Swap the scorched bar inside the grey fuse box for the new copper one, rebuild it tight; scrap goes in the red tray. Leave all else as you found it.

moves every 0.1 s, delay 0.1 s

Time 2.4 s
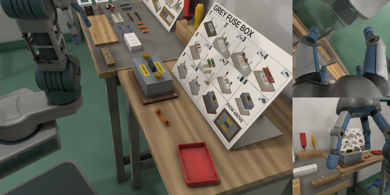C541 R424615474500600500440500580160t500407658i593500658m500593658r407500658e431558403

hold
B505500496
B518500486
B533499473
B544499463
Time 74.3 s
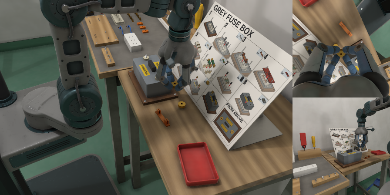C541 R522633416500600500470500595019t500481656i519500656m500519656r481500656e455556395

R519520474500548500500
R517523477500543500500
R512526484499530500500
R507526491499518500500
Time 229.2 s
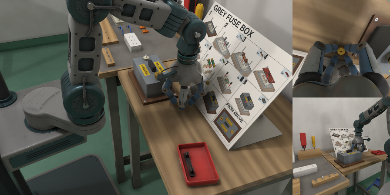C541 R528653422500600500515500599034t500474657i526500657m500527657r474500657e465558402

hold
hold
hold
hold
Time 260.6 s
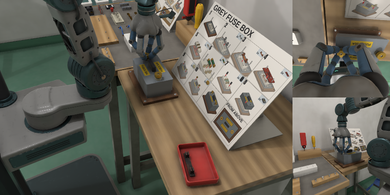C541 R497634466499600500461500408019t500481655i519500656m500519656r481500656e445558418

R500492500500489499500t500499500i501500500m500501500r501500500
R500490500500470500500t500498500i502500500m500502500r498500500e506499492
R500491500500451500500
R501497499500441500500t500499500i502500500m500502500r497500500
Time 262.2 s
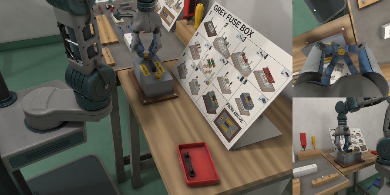C541 R497631466500600500555500584029t500476657i524500657m500524657r476500657e454556409

R500499500500440500500
R500500500500440500500
R500500500500439500500
R500500500500439500500
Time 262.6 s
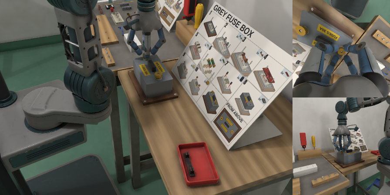C541 R497631466500600500481500598029t500476657i524500657m500524657r476500657e455556408

R500500500500440499500
R500500500500440499500
R499500500500439500500
R500502500500439500500
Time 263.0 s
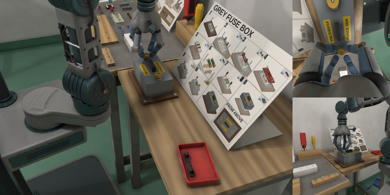C541 R497631466500600500407500537029t500476657i524500657m500524657r476500657e456556408

R500504500500439500500
R500506500500439499500
R500506500500443499500
R500504500500464500500
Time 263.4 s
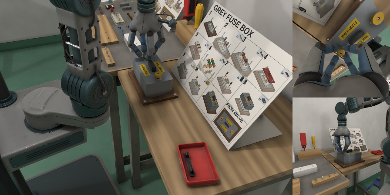C541 R497632466500600500408500461029t500476657i524500657m500524657r476500657e457556407

hold
R500500500500498500500
hold
hold
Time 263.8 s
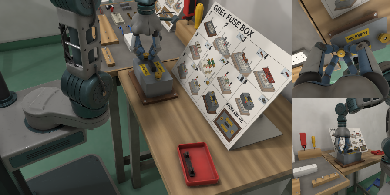C541 R497633466500600500425500434029t500476657i524500657m500524657r476500657e457556407

R500501500500501500500t500511500i489500500m500489500r512500500
R500501500500503500500
R500501500500512500500t500509500i491500500m500491500r509500500
R500501500500524500500t500508493i487500491m500485490r515500490
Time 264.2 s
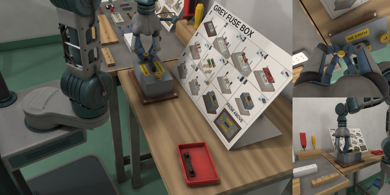C541 R497633466500600500424500435021t500480659i520500658m500521659r479500659e457556407

R500502500500539500500t500518486i471500479m500470478r530500478
R500501500500550500500t500526480i461500468m500460467r540500467
R500499500500555500500t500524483i463500471m500462470r538500470e501500499
R500499500500556500500t500523486i464500473m500463472r537500472
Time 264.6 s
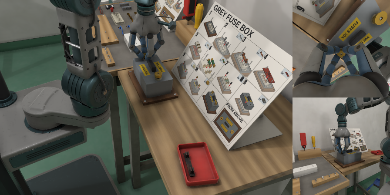C541 R497634466500600500402500481018t500482655i518500656m500519657r481500657e457556408

R500498500500557500500t500523486
R500498500500557500500
R500498500500556500500
R500498500500556500500
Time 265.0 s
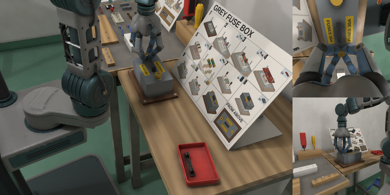C541 R497634466500600500426500567017t500482655i518500656m500518656r482500657e456556408

R500498500500557500500
R500498500500557499500
R500498500500556500500
R501498500500556500500e500500501
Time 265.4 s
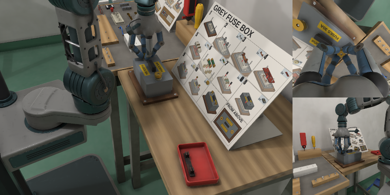C541 R497634466501600500499500600017t500482655i518500656m500518656r482500657e455556409

R501498500500556500500
R501498500500557500500
R501498500500557500500
R501498500500555500500
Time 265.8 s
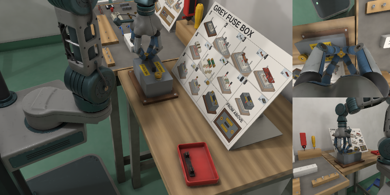C541 R497634466500600500565500576017t500482655i518500656m500518656r482500657e455556409

R501498499500548500500
R501498499500540500500
R500498499500536500500
R500498499500536500500
